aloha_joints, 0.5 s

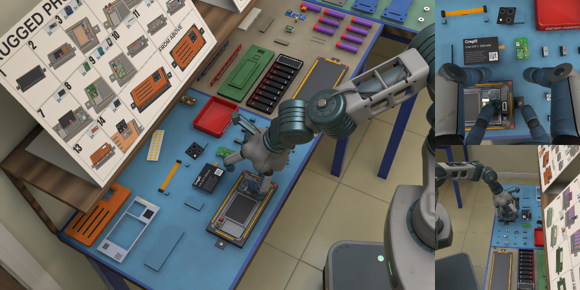R joints 97 -119 19 102 25 40 165, 500 -104 61, 37 -19 -91, -90 -33 -30, 73, tips 0 -46 157, 45 0 157, 0 46 158, -45 0 158. Torso joints 484. Base. Camera 434 551 1061, 12 -58 -81, -99 -10 -8
[1.688, -2.070, 0.328, 1.778, 0.430, 0.694, 2.887, 0.45, 0.000, -0.046, 0.157, 0.045, 0.000, 0.157, 0.000, 0.046, 0.158, -0.045, 0.000, 0.158, 0.484, 0.000, 0.000, 0.000]

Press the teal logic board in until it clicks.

[1.691, -2.067, 0.344, 1.788, 0.419, 0.669, 2.897, 0.45, 0.000, -0.046, 0.157, 0.045, 0.000, 0.157, 0.000, 0.046, 0.158, -0.046, 0.000, 0.157, 0.484, 0.000, 0.000, 0.000]
